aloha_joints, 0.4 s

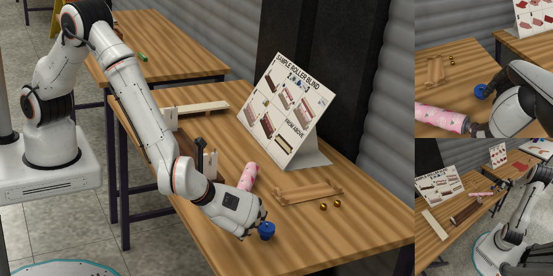R joints 68 33 104 54 55 -79, 463 -444 75, 35 50 -79, 76 -65 -7, 40, tips 21 24 177, 21 109 178, 8 62 105, -14 57 94, -31 55 85. Torso joints 504. Base. Camera -97 -1379 879, 38 79 -47, 91 -41 5
[1.187, 0.572, 1.810, 0.938, 0.965, -1.377, 0.29, 0.021, 0.024, 0.177, 0.021, 0.109, 0.178, 0.008, 0.062, 0.105, -0.014, 0.057, 0.094, -0.031, 0.055, 0.085, 0.504, 0.000, 0.000, 0.000]

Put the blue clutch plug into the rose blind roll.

[1.189, 0.777, 1.469, 0.815, 1.175, -1.407, 0.29, 0.021, 0.024, 0.177, 0.021, 0.109, 0.178, 0.008, 0.062, 0.105, -0.014, 0.057, 0.093, -0.030, 0.055, 0.085, 0.504, 0.000, 0.000, 0.000]
